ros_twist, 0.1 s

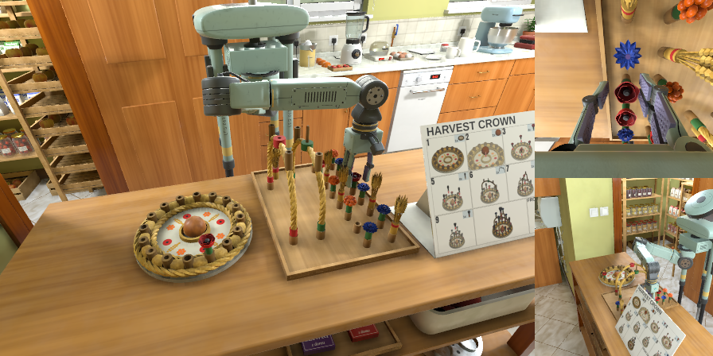R 619 191 68, 0 0 -100, 0 -100 0, 48. Base. Camera 1245 -202 522, -82 17 -54, 23 97 -4

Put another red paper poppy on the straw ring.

twist: {linear: {x: -0.016, y: -0.026, z: 0.002}, angular: {x: 0.00, y: 0.00, z: 0.00}}
gripper: {position: 0.048}
cmd_vel: {linear: {x: 0.000, y: 0.000}, angular: {z: 0.00}}
